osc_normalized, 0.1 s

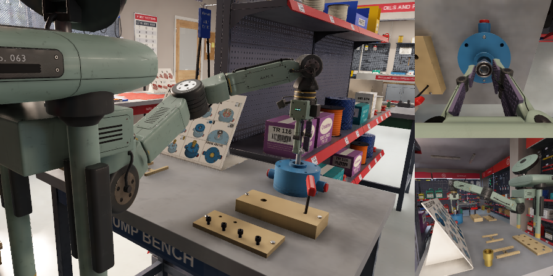R 796 -202 143, 0 0 -100, 100 -1 0, 33. Base. Camera -161 -561 399, 78 58 -24, 61 -79 3

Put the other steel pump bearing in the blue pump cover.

[0.002, 0.001, -0.012, 0.000, 0.000, 0.000, 1.00, 0.000, 0.000, 0.000]
